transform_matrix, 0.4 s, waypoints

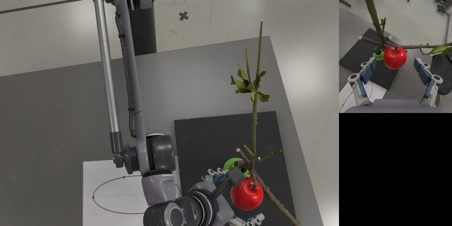R 621 148 251, -10 68 -73, 90 37 23, 94. Camera 656 -8 998, -30 5 -95, 17 99 0
matrix: -0.427 0.899 -0.097 0.621 0.633 0.374 0.678 0.148 0.646 0.229 -0.728 0.251; gripper: 0.094

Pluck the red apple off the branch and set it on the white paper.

matrix: -0.428 0.899 -0.097 0.616 0.633 0.375 0.678 0.166 0.645 0.228 -0.729 0.231
